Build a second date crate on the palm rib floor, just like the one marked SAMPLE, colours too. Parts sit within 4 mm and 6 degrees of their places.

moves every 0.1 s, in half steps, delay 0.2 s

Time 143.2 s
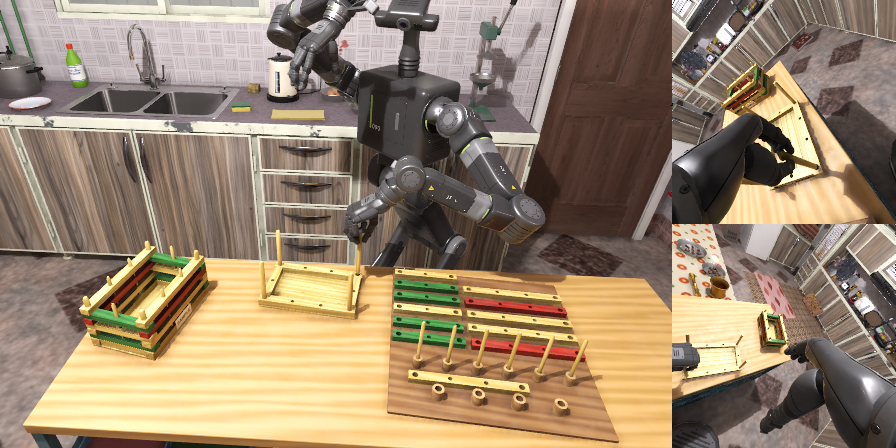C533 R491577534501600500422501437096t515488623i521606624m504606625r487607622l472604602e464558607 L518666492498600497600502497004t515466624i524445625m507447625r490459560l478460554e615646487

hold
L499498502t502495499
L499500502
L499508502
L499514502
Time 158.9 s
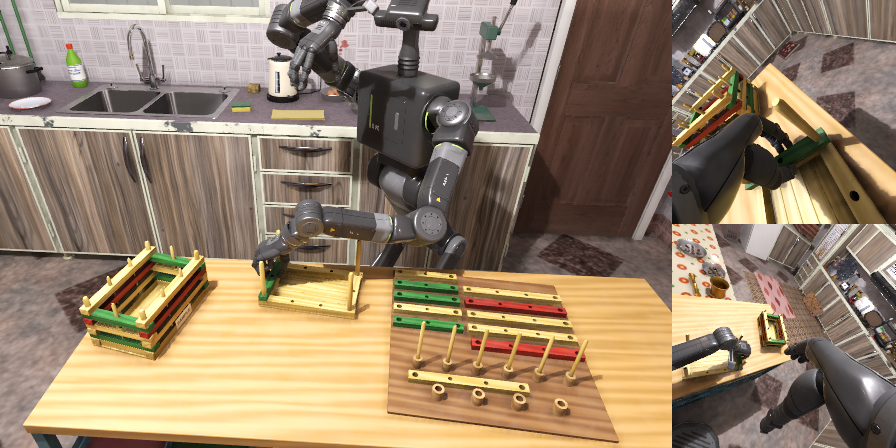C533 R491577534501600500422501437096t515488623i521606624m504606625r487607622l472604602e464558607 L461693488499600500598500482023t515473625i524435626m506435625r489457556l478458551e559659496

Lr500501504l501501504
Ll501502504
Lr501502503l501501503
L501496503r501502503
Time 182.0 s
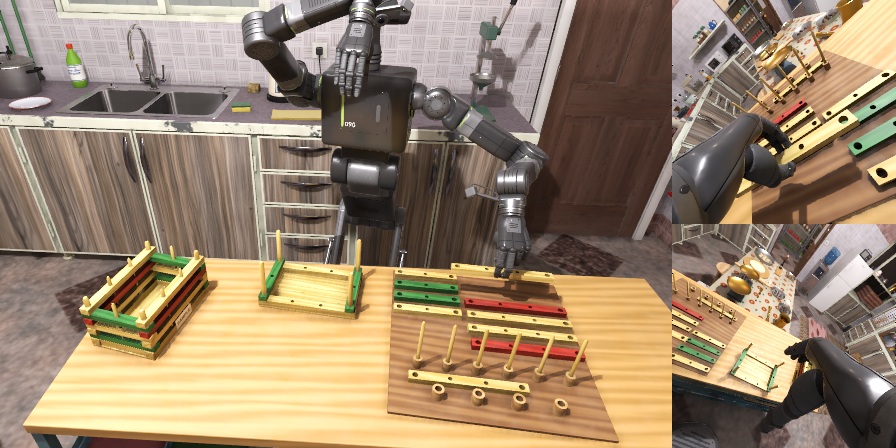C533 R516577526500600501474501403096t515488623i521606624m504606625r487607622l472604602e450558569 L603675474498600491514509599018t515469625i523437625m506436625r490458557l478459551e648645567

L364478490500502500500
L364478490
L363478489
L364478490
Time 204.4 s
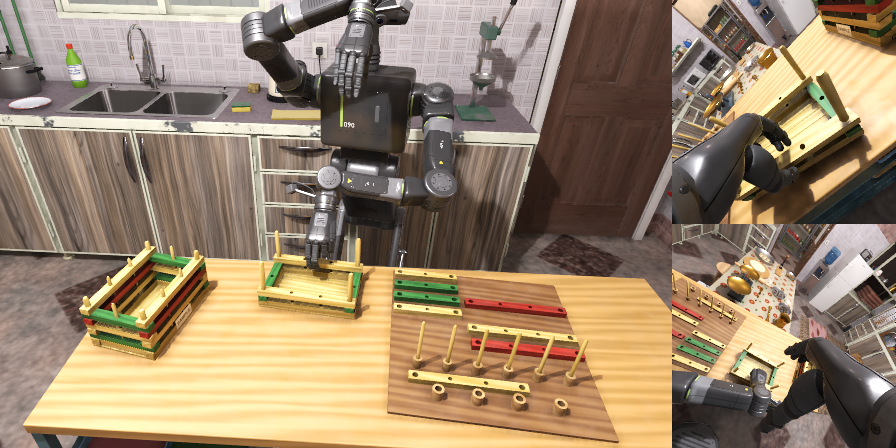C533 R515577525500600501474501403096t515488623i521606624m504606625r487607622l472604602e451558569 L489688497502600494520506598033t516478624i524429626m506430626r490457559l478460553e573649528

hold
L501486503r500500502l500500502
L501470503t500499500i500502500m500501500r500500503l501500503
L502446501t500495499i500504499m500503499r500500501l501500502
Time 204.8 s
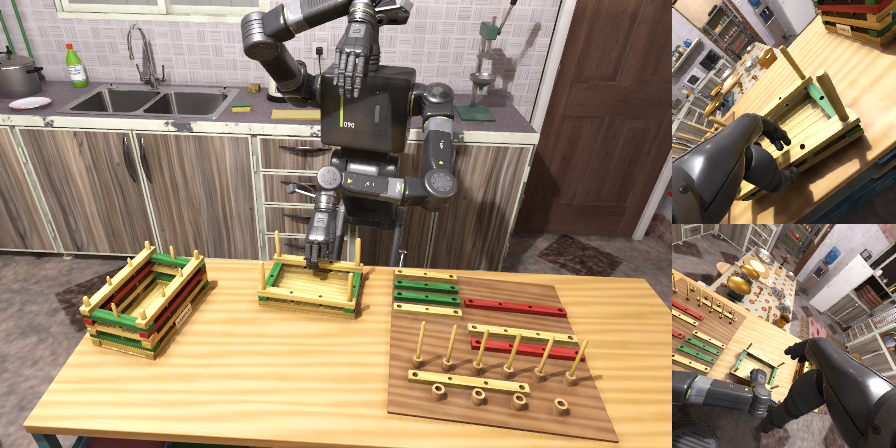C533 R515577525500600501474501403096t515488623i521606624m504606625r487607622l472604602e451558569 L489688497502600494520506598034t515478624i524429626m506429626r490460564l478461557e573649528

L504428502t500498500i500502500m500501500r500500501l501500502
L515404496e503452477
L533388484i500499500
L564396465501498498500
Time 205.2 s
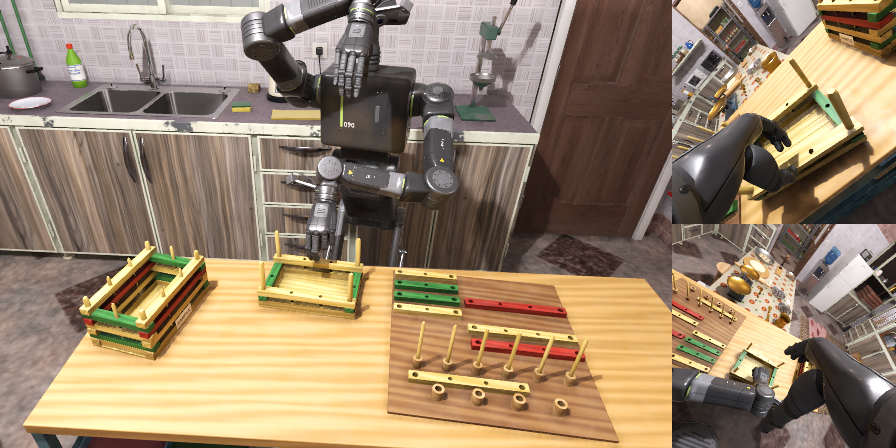C533 R515577525500600501474501403096t515488623i521606624m504606625r487607622l472604602e451558569 L490679497502600494520506598028t515475624i524432625m506431625r490460566l479461559e572646526

L589426452503498499500
L609464441504496502500
L617498438e608494508
L620522437504498502500
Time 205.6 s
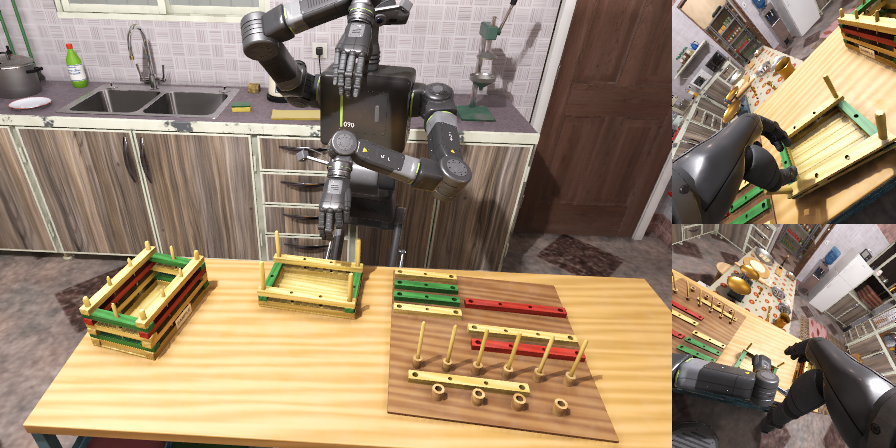C533 R515577525501600501474501403096t515488623i521606624m504606625r487607622l472604602e451558569 L501660491502600494519505598030t515476624i524431625m506430626r490460566l479461560e581636522

L616530435504498502500
L615536437504496502500
L613536438504496502500
L612538440e576498531
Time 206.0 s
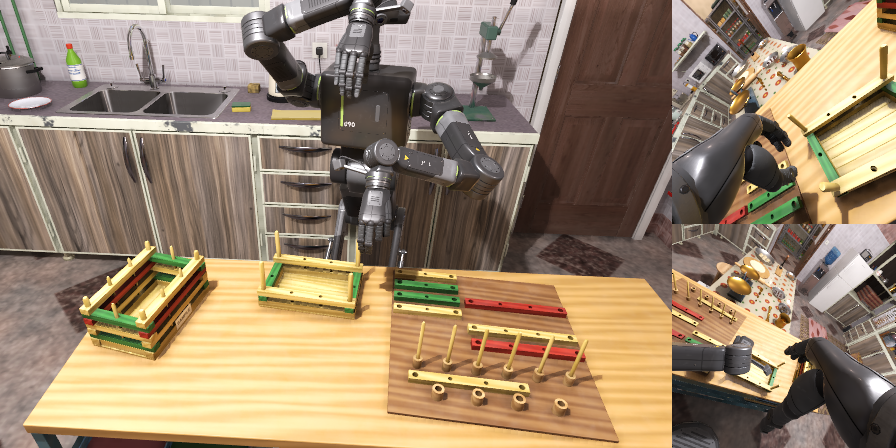C533 R516577525500600501474501403096t515488623i521606624m504606625r487607622l472604602e451558569 L524662477501600497517503598030t515476624i524431625m506430626r490460566l479461560e602637525

L609544441502498501500e568494530
L594564452502498501500e552510532
L570580465502498501500e532520527
L539582482
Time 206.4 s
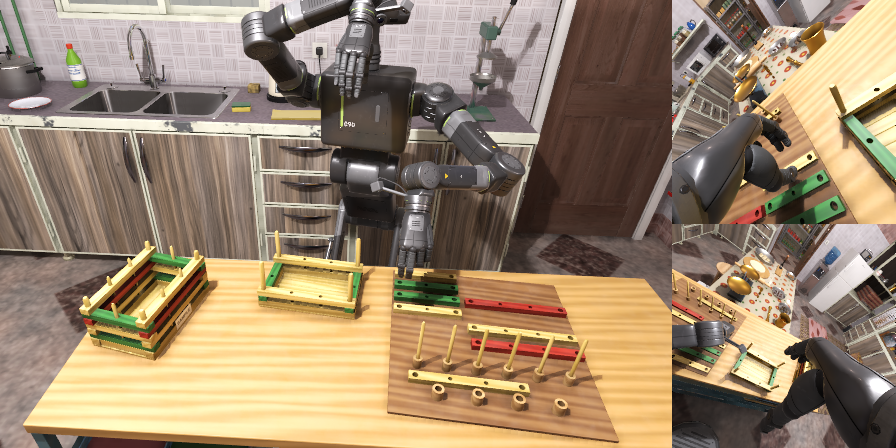C533 R516577525500600501474501403096t515488623i521606624m504606625r487607622l472604602e451558569 L548671465500600499515501599030t515476624i524431625m506430626r490460566l479461560e618637531

L515562491
L500536500
hold
hold
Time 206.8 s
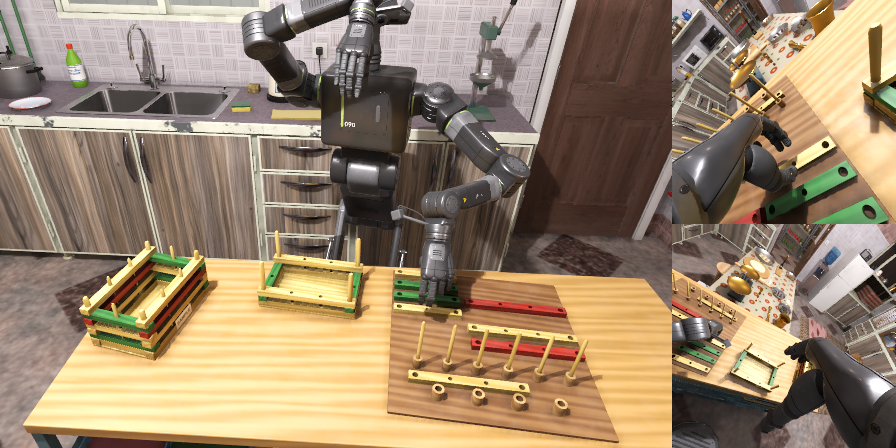C533 R516577525500600501474501403096t515488623i521606624m504606625r487607622l472604602e451558569 L557686459499600501514499599030t515476624i524431625m506430626r490460566l479461560e622641535

hold
hold
hold
L497496501
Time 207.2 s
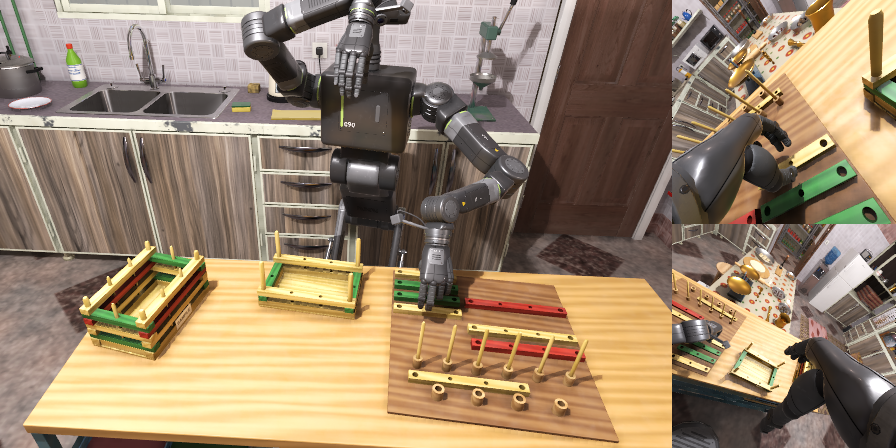C533 R516577525500600501474501403096t515488623i521606624m504606625r487607622l472604602e451558569 L557688459499600500514500599030t515476624i524431625m506430626r490460566l479461560e622642536

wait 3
L499512502
L499526502
L499534502
L499528502
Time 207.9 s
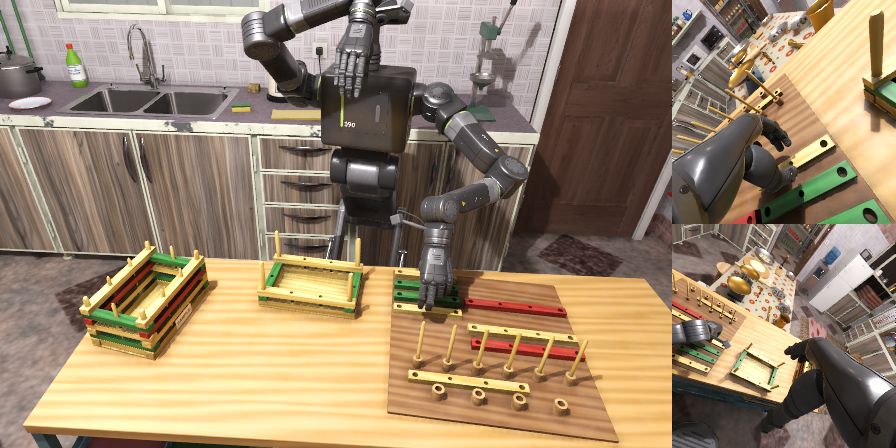C533 R516577525500600501474501403096t515488623i521606624m504606625r487607622l472604602e451558569 L557689459499600500514500599030t515476624i524431625m506430626r490460566l479461560e621642536

L499520502
L499512502
hold
L498500504
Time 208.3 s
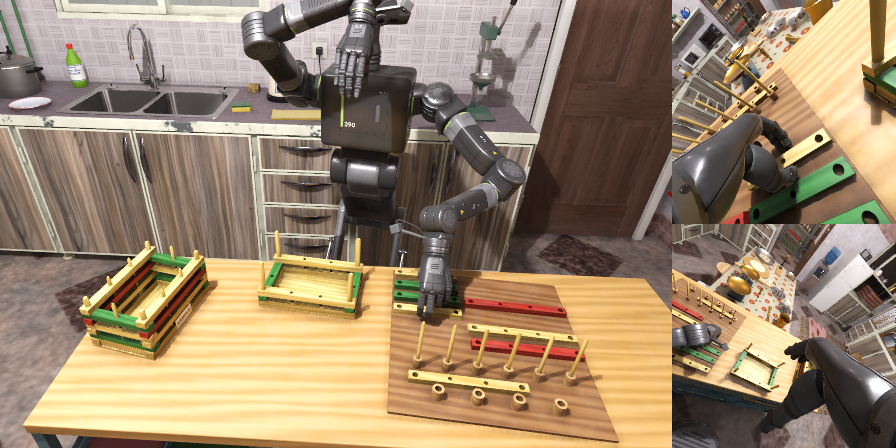C533 R516577525500600501474501403096t515488623i521606624m504606625r487607622l472604602e451558569 L558695459499600500514500599030t515476624i524431625m506430626r490460566l479461560e621645537

hold
Lt500495500i500505500m500506500
L499498502
Lt500495500i500505500m500506500
Lt500496500i500505500m500506500
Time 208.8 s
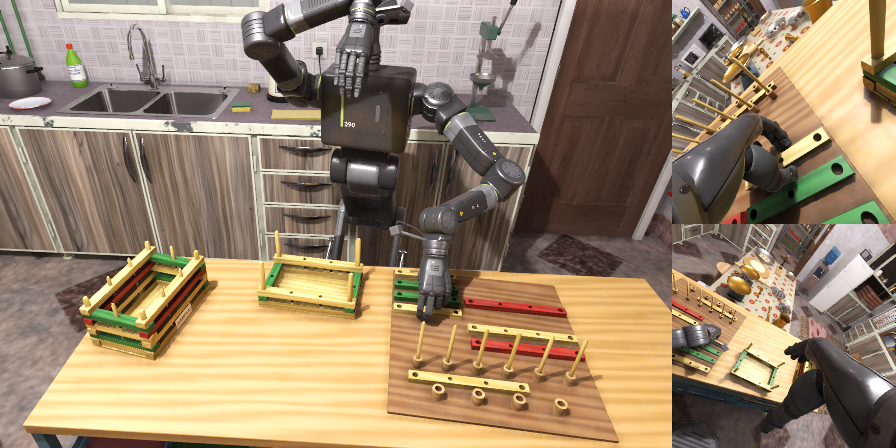C533 R516577525500600501474501403096t515488623i521606624m504606625r487607622l472604602e451558569 L557696459499600500514500599028t515475624i524432625m506432626r490460566l479461560e620645537

Lt500501500i500505500m500501500
Lt500497499i500501500m500502499
Lt501492498i499502499m500503498r500499499l500500498
Lt501487496i499503498m499505497r500500497
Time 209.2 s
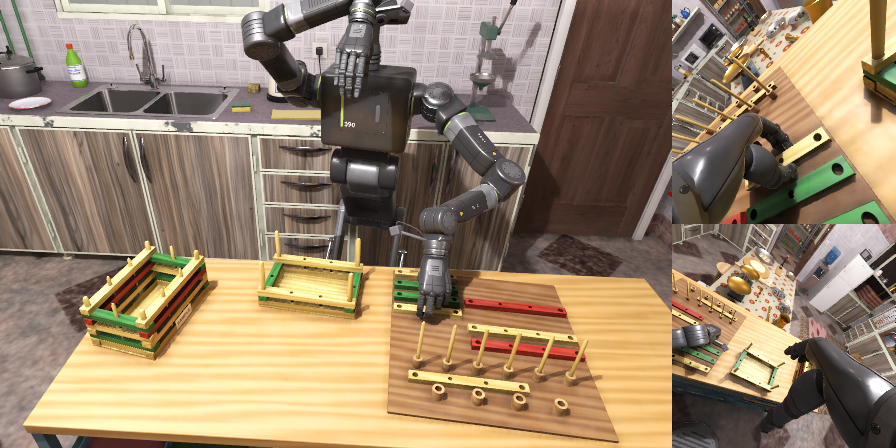C533 R516577525500600501474501403096t515488623i521606624m504606625r487607622l472604602e451558569 L558696459499600500514500599019t515472625i524437626m507437626r490460566l479461560e620645537

Lt501487497l501500497
Li499506498m500506498r500500497
Lr500500497l501500498
Lr500500497l500500498
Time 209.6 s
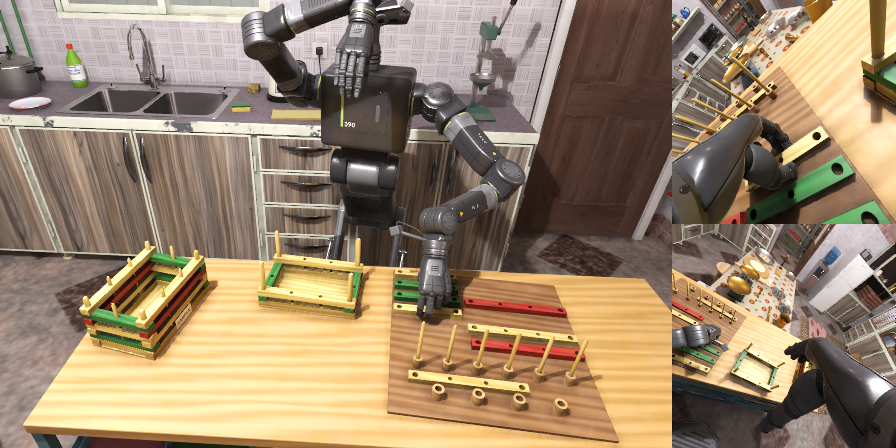C533 R516577525500600501474501403096t515488623i521606624m504606625r487607622l472604602e451558569 L558696459499600500514500599018t515470624i524437625m506437625r490460564l479461558e620645537

Lr500500497l500500498
L499492502
L497466503m499506498r500499497l500499498
L492436503
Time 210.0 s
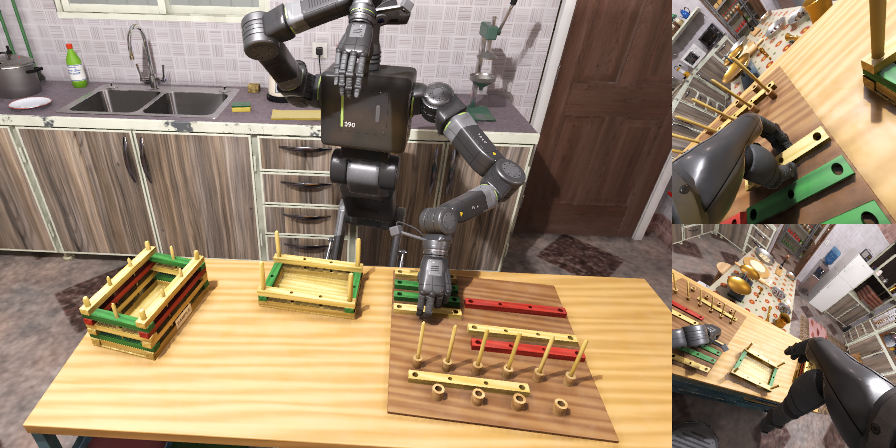C533 R516577525500600501474501403096t515488623i521606624m504606625r487607622l472604602e451558569 L558696459499600500514500599018t515470624i524437625m507438625r490460560l479460555e620645537

L477410507500506500500
L459400514500514500500r500499499l500499498e491464476
L436412520500530500500e483466475
L419432525500544500500e475472473
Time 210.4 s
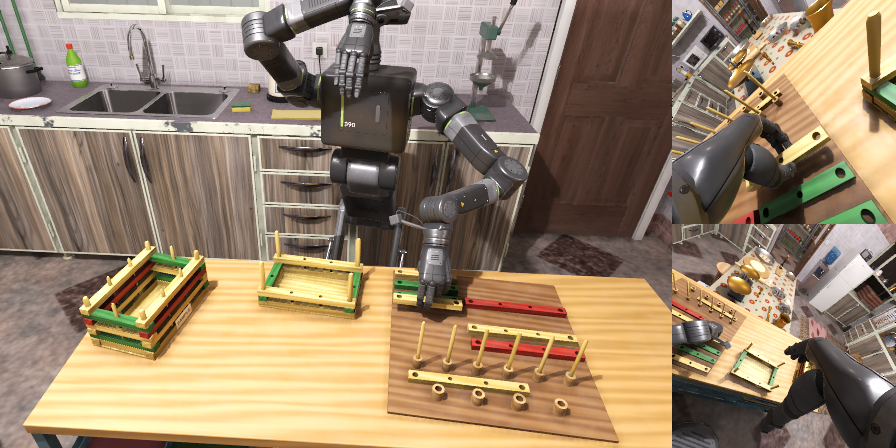C533 R516577525500600501474501403096t515488623i521606624m504606625r487607622l472604602e451558569 L556686459499600500515500599018t515470624i523437625m506438626r490459558l479459553e621642535

L404450530501552498500r499499499e463484475
L396456533500554500500e453488473
L391458535502554501500
L390460536500554500500
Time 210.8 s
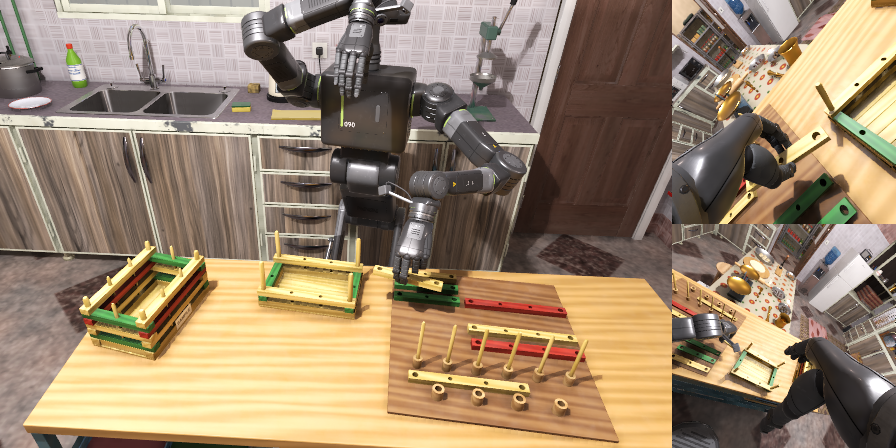C533 R515577525500600501474501403096t515488623i521606624m504606625r487607622l472604602e451558569 L541671464500600500542500591018t515470624i523437625m506438625r490458557l478459551e616636530

L388460536499552502500
L388460536499552502500
L389458534500554500500
L389458534500554500500
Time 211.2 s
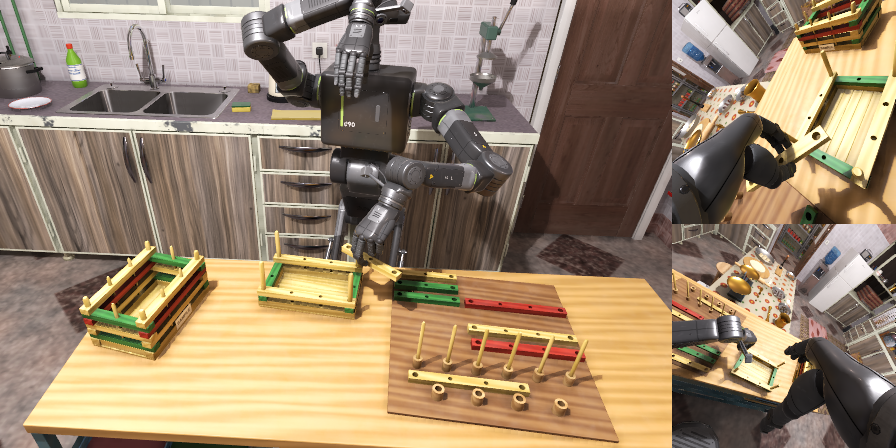C533 R515577525500600501474501403096t515488623i521606624m504606625r487607622l472604602e451558569 L518664471500600500572500569018t515470624i523437625m506438625r490458556l478459551e603634524

L391462535500554500500
L392462535501554503500
L390460536501554503500
L393462534499552502500t500488497i500505499r500499499
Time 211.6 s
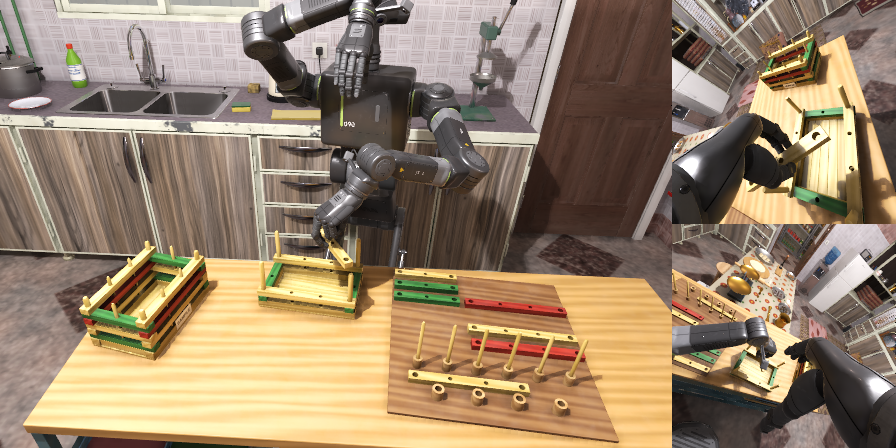C533 R515577525500600501474501403096t515488623i521606624m504606625r487607622l472604602e451558569 L496656477500600501593499538018t515470624i523437625m506438625r490458556l478459551e585629520

L398472533497554501500
L407488531500552500500e385450523
L421522526500540500500e403458527
L436550520499526502500e421472524
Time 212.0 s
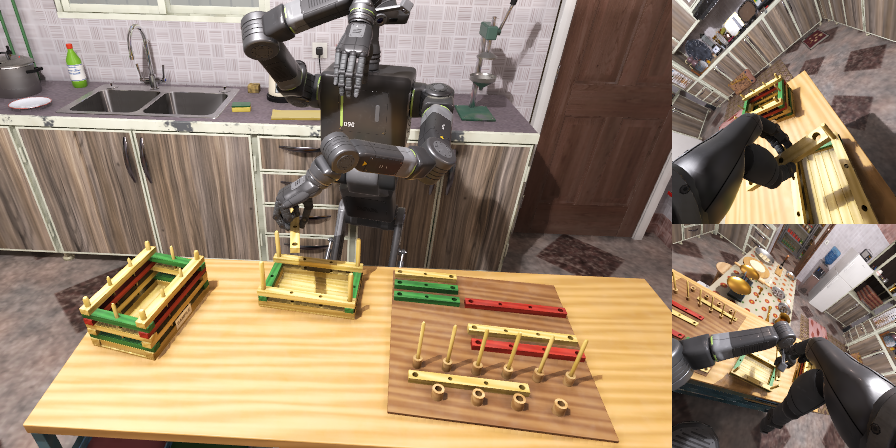C533 R515577525500600501474501403096t515488623i521606624m504606625r487607622l472604602e451558569 L474649484500600501600500500017t515470624i524437625m506437626r490457556l478459551e562622521

L465562509497514501500e456498520
L488552501e483508510
L502532501e497510501
Le503502499
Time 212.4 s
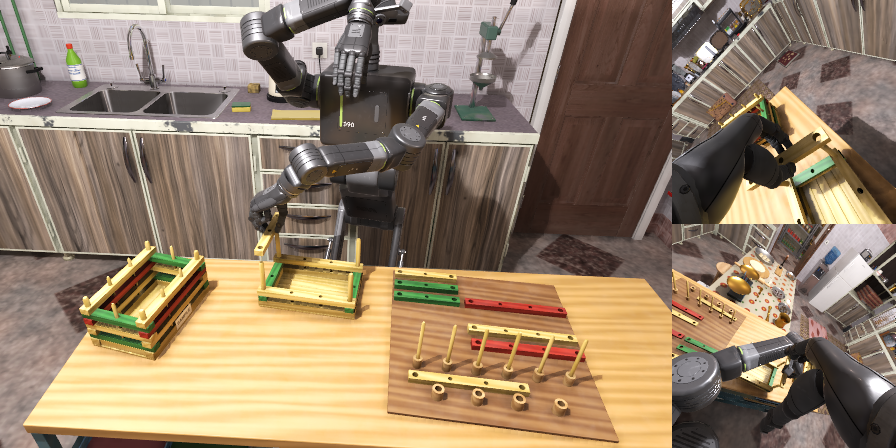C533 R515577526501600501474501403096t515488623i521606624m504606625r487607622l472604602e451558569 L461657488500600501598500479017t515470624i524437625m506437626r490457556l478459551e545616526

hold
hold
L501498503
hold
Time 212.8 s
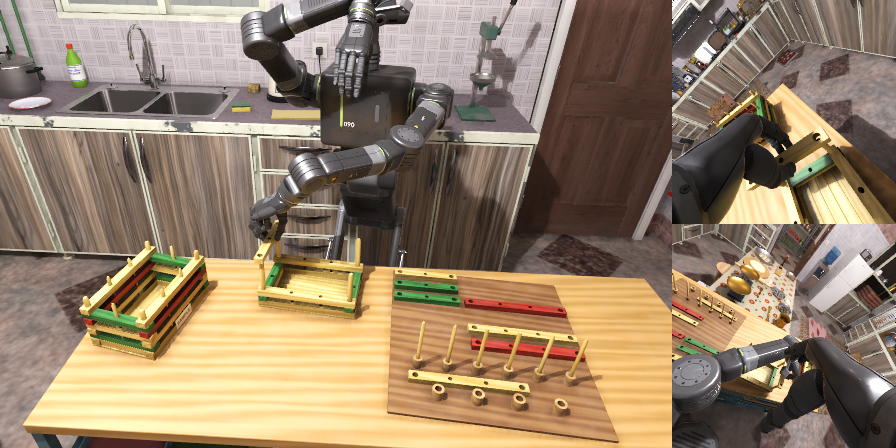C533 R515577525500600501474501403096t515488623i521606624m504606625r487607622l472604602e451558569 L461662488500600501598500478017t515470624i524437625m506437626r490457556l478459551e545617526

hold
L504498502
hold
hold
hold
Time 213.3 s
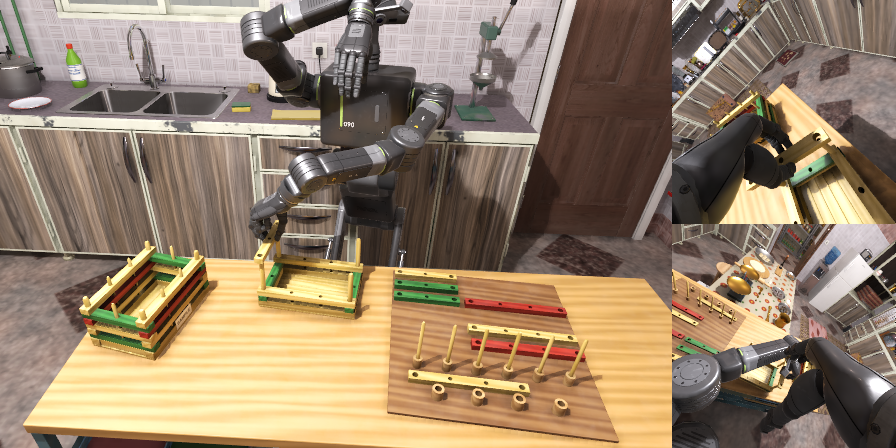C533 R515577525501600501474501403096t515488623i521606624m504606625r487607622l472604602e451558569 L461662488500600501598500478017t515470624i524437625m506437626r490457556l478459551e546617526

L499496502490496502500
L499494502482494505500e539498480
L501498503487496505500
L503502503494498504500e517490490
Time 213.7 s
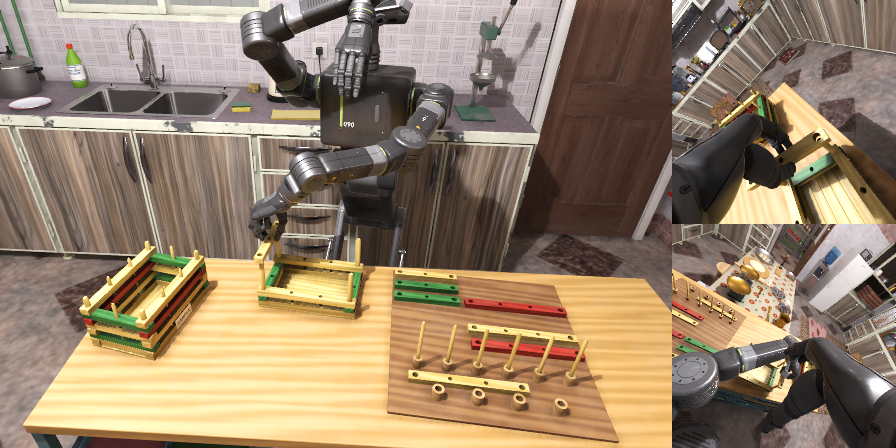C533 R515577525501600501474501403096t515488623i521606624m504606625r487607622l472604602e451558569 L461662488499600497598500480017t515470624i524437625m506437626r490457556l478459551e547618525

hold
hold
hold
hold
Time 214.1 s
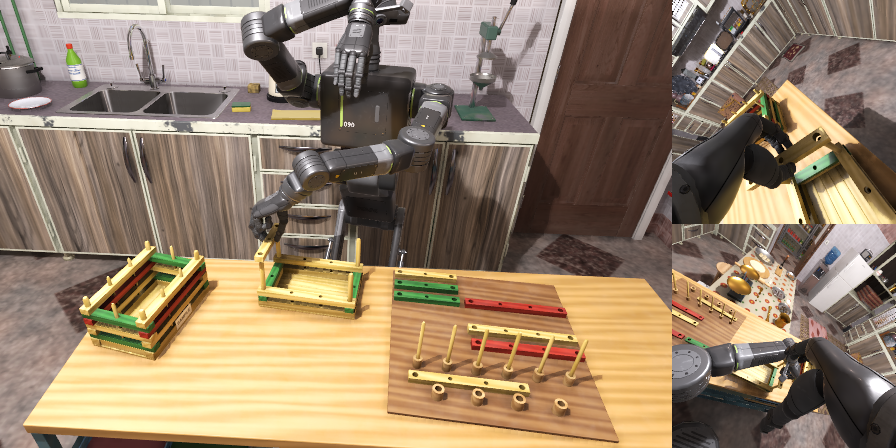C533 R515577525501600501474501403096t515488623i521606624m504606625r487607622l472604602e451558569 L461662488497600492598501481017t515470624i524437625m506437626r490457556l478459551e552616523

hold
L499498502
L499500502501498498500
L499506502e497492503
L501510503e497496501
L503506503e503498499
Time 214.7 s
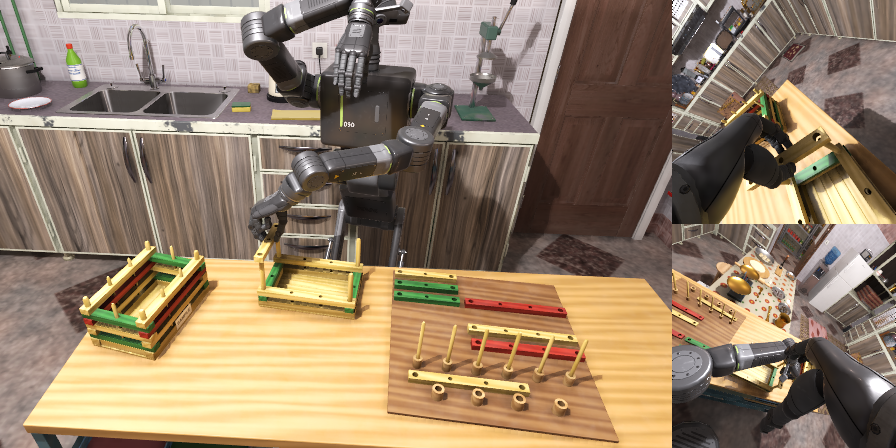C533 R515577525500600501474501403096t515488623i521606624m504606625r487607622l472604602e451558569 L460663488498600493598501482017t515470624i524437625m506437626r490457556l478459551e552616523

L502502505499500502500
L502498505
hold
hold
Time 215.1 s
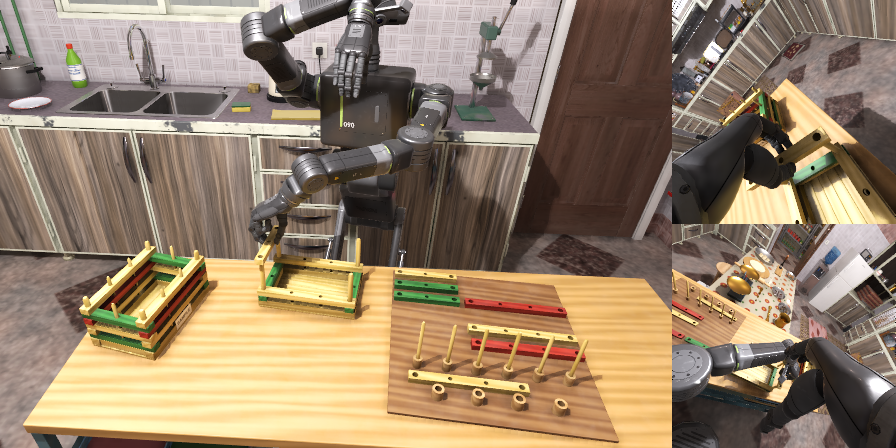C533 R515577525501600501474501403096t515488623i521606624m504606625r487607622l472604602e451558569 L460664488498600493598501482017t515470624i524437625m506437626r490457556l478459551e552616523

hold
L501498503
L503500503
L502502501505500498500
L502504501510500498500i498506499
L499502502
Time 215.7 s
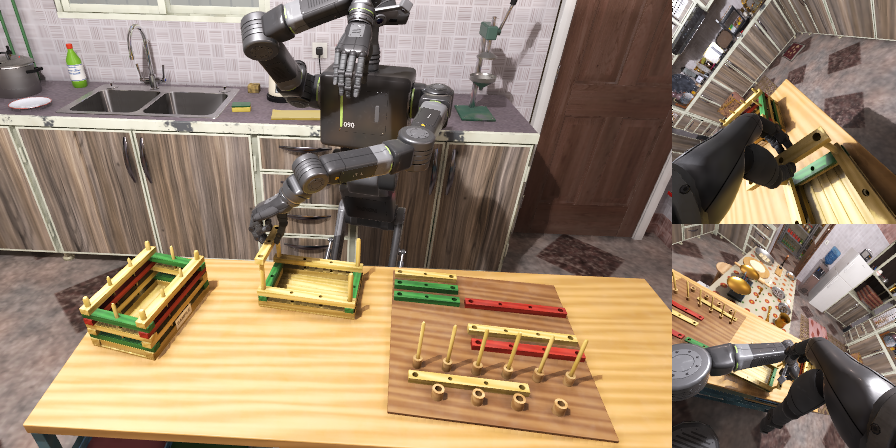C533 R515577525501600501474501403096t515488623i521606624m504606625r487607622l472604602e451558569 L461664488498600493598501482017t515470624i524437625m506437626r490457556l478459551e553616522

hold
hold
hold
hold
L502498501506502501500
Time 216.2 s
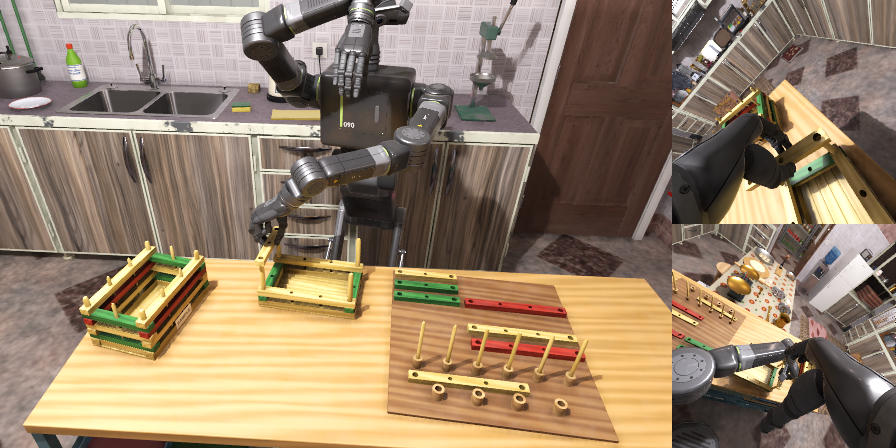C533 R515577525501600501474501403096t515488623i521606624m504606625r487607622l472604602e451558569 L461665488499600497598501482017t515470624i523437626m506437626r490457556l478459551e550617523

L502498501510504502500
hold
hold
hold
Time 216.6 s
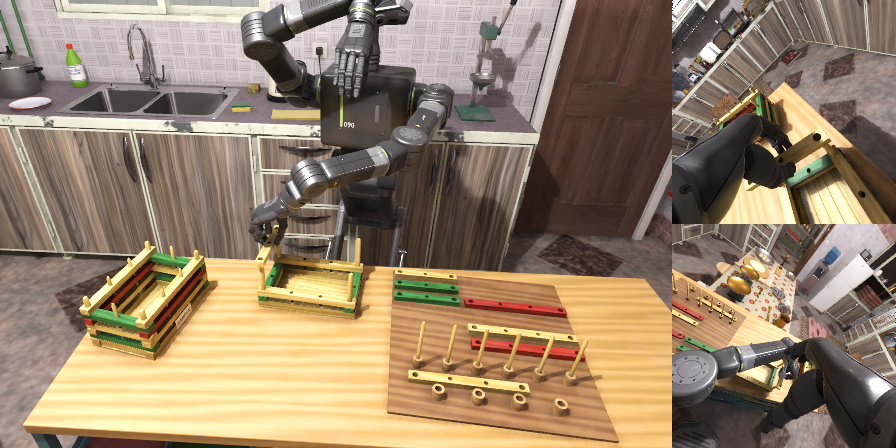C533 R515577525500600501474501403096t515488623i521606624m504606625r487607622l472604602e451558569 L461665488498600501598503481017t515470624i523437626m506437626r490457556l478459551e548617524

L504514502
L504534502
L504552502
L501558503
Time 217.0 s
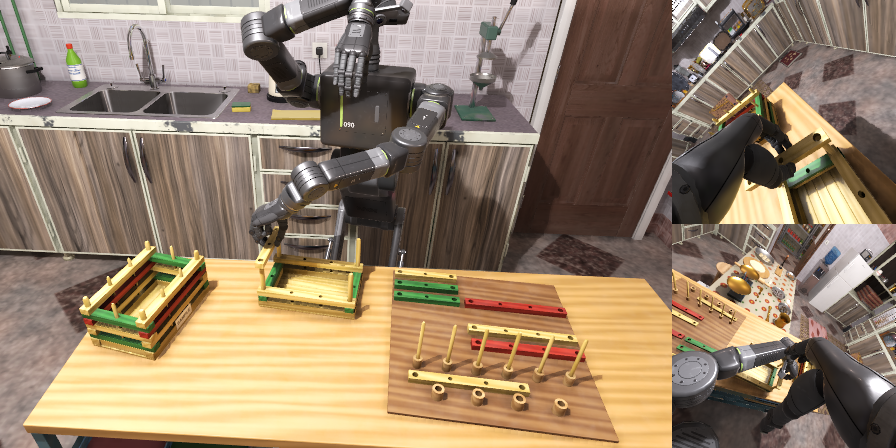C533 R515577525501600501474501403096t515488623i521606624m504606625r487607622l472604602e451558569 L461667488498600501598503480017t515470624i523437626m506437626r490457556l478459551e548618524

L502562501500500500500
L502560501
L502542501
L500526504
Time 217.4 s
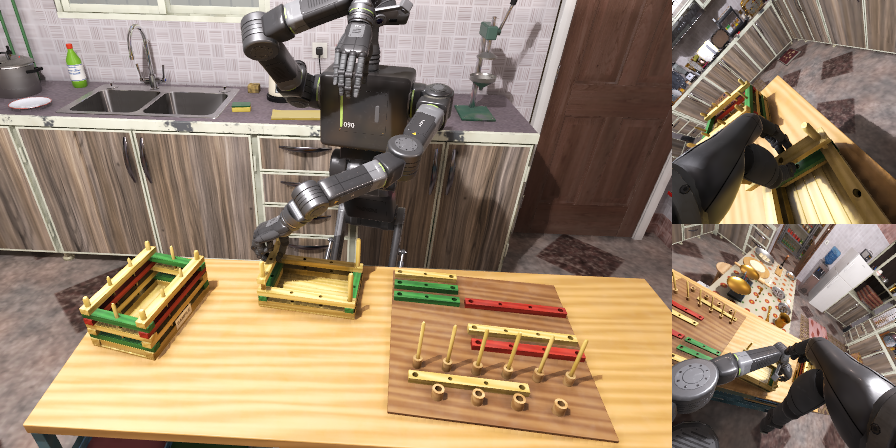C533 R515577525501600501474501403096t515488623i521606624m504606625r487607622l472604602e451558569 L461680488498600502598503480017t515470624i523437626m506437626r490457556l478459551e546624526

L501510503
hold
hold
hold
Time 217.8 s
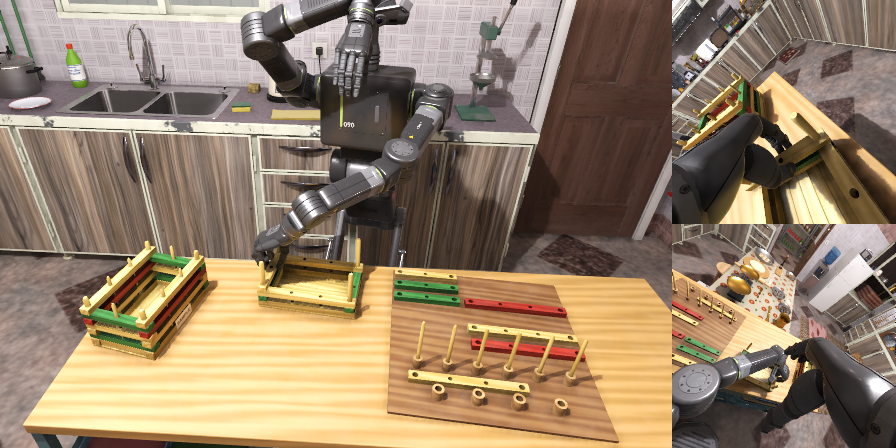C533 R515577526501600501474501403096t515488623i521606624m504606625r487607622l472604602e451558569 L461685488498600502598503480017t515470624i523437626m506437626r490457556l478459551e545628528

Lt501491497i500505498m500504498
Lt500497499i500502499m500501499
Lt500501500i500499500m500499500
Lt500501500i499499500m500499500
Lt500502500i499498500m500498500
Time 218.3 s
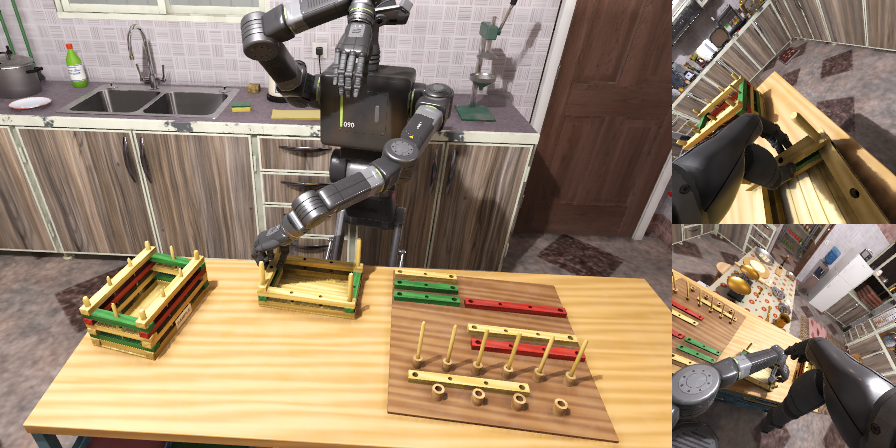C533 R515577525501600501474501403096t515488623i521606624m504606625r487607622l472604602e451558569 L461685488498600502598503480019t515471624i523437626m506437625r490457556l478459551e544627528

Lt500502500i500497500m500498500
Lt500505500i500494500m500494500r500501501l500501501
Lt500506500i501493500m500493500r500501502l501502503
Lt500504500i501496500m500495500r500502506l501502505
Lr500501504
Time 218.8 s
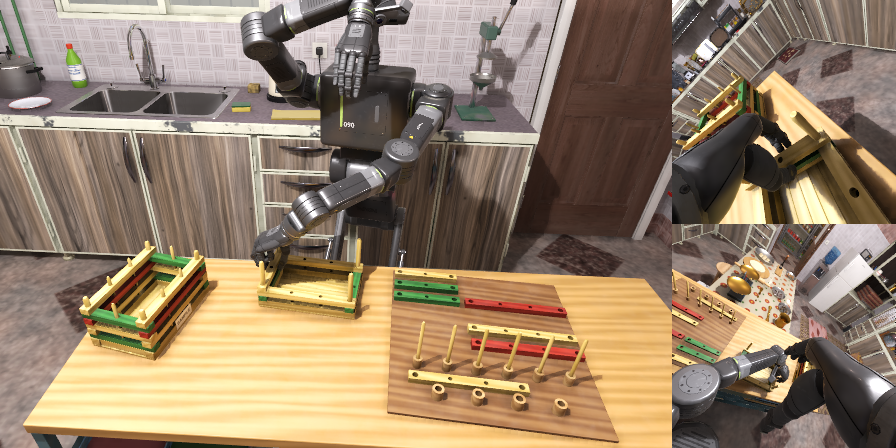C533 R515577525501600501474501403096t515488623i521606624m504606625r487607622l472604602e451558569 L461685488498600502598503480028t514475624i523431626m506432626r490458556l478459551e544628528

L501494503t501500500
L501484503r500500502l500500502
L504468502t501499500i500502500m500501500r500501505l500500504
L504448502t500495499i500504499m500503499r500500504l500500503e515470487
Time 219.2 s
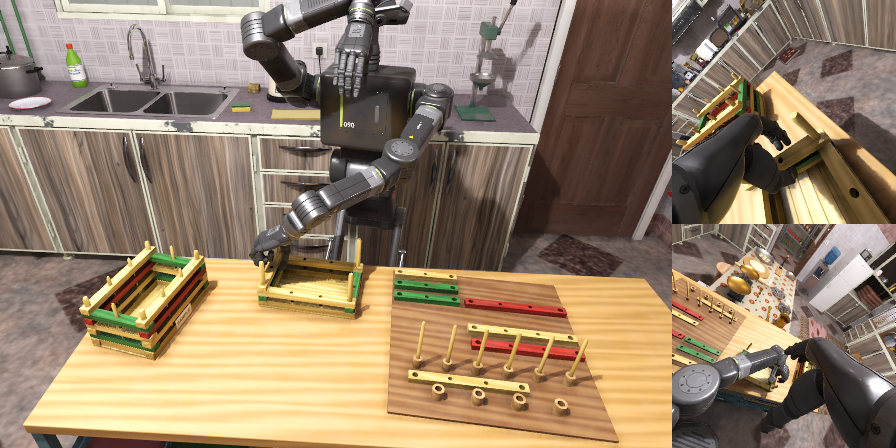C533 R515577525501600501474501403096t515488623i521606624m504606625r487607622l472604602e451558569 L461685488498600502598503480034t515478624i524429626m506428626r490459561l479461556e544628528

L510430502t500498500i500502500m500502500r500500503
L527408503500498500500t500497500i500502500m500502500r500500501
L549400502500492500500t500501500i500499500m500500501
L566418505500476500500t500501500m500500499
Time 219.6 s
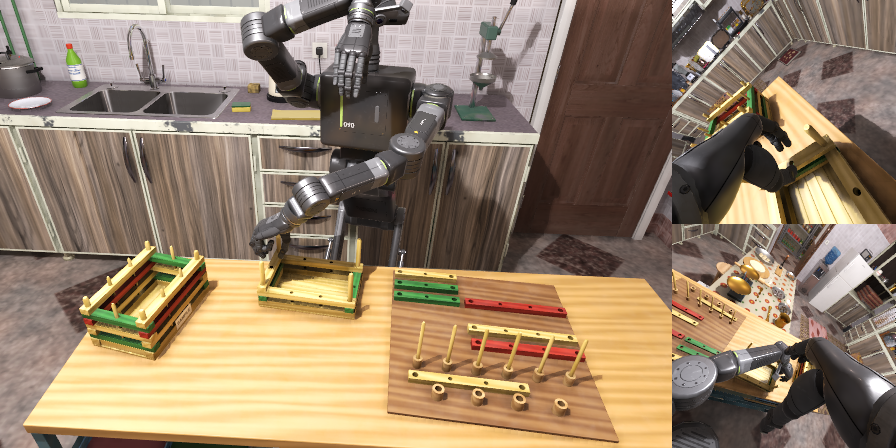C533 R515577525501600501474501403096t515488623i521606624m504606625r487607622l472604602e451558569 L462674488498600501598502481029t515475624i524431625m506431625r490460566l478461559e548622525

L578442506499458502500m500500499e629458470
L590468509499448502500m500500499
L600480511499448502500m500500501
L608490513501448503500
